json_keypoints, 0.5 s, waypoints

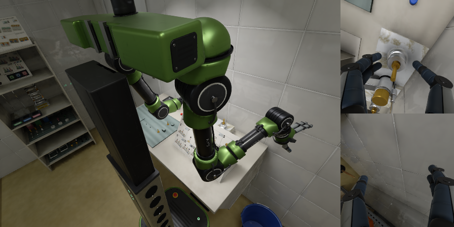R 539 -436 294, 78 -37 -50, 51 -9 86, 126, tips 0 -75 146, 12 74 147, -12 74 147. L 601 202 107, -9 -2 -100, 96 28 -9, 67, tips 0 43 145, 12 -42 147, -12 -41 147. Base. Camera -224 -471 939, 48 63 -61, 73 -67 -12
{"right": {"points": [445.7, -392.1, 354.3, 502.1, -429.9, 231.3, 576.7, -442.9, 356.3], "thumb": [0.0, -74.9, 145.6], "index": [11.5, 73.7, 146.7], "middle": [-11.5, 73.7, 146.7]}, "left": {"points": [612.0, 203.7, 226.9, 642.9, 213.9, 103.5, 559.8, 189.7, 111.3], "thumb": [0.0, 42.6, 145.3], "index": [11.5, -41.6, 146.8], "middle": [-11.5, -41.4, 146.7]}, "base": [0.0, 0.0, 0.000]}

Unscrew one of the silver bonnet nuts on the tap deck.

{"right": {"points": [445.5, -391.9, 354.6, 501.9, -429.6, 231.6, 576.5, -442.7, 356.5], "thumb": [0.0, -74.8, 145.6], "index": [11.5, 73.6, 146.8], "middle": [-11.5, 73.6, 146.8]}, "left": {"points": [612.3, 200.3, 220.7, 641.5, 208.3, 97.6, 562.9, 187.1, 104.6], "thumb": [0.0, 37.6, 145.3], "index": [11.5, -36.6, 146.8], "middle": [-11.5, -36.4, 146.7]}, "base": [0.2, -0.1, 0.000]}
